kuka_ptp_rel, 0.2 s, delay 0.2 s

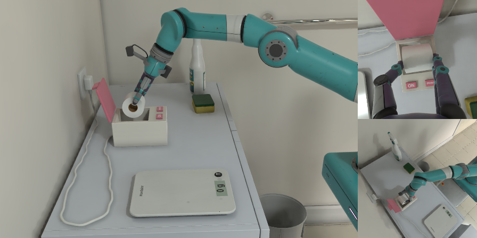R joints 23 59 30 -10 73 49, 663 -219 932, 51 -5 -86, -9 -100 0, 52, tips 0 -31 124, 10 35 132, -10 36 132. Torso joints 450. Camera 549 817 1320, 0 -91 -41, -100 1 -3

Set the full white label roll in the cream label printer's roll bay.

PTP_REL {A1 -0.06, A2 2.12, A3 -1.43, A4 -0.28, A5 0.14, A6 0.03}
GRIP(37.0)
